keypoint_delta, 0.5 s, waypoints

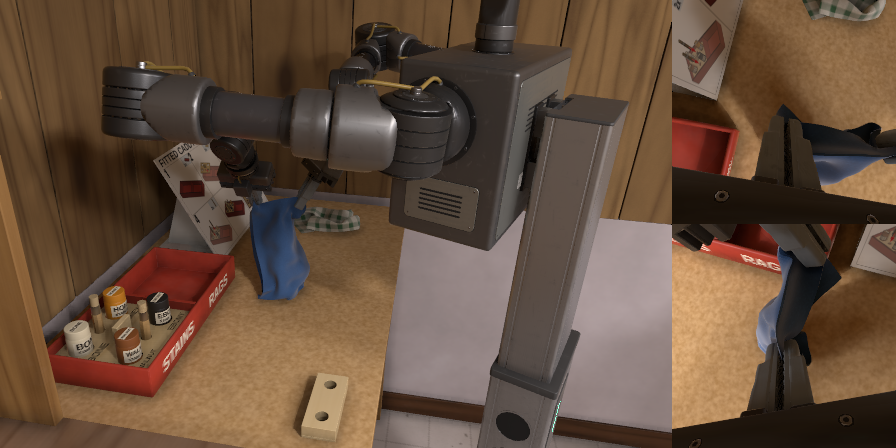R -68 474 1128, -50 84 -19, -36 0 93, 3. L -167 474 1136, 10 83 54, 98 -1 -18, 3. Base. Camera 683, 1 42 91, 100 -3 0

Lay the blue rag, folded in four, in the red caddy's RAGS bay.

R519639616503507522511507515 L525635639499515476490515477 B500500500
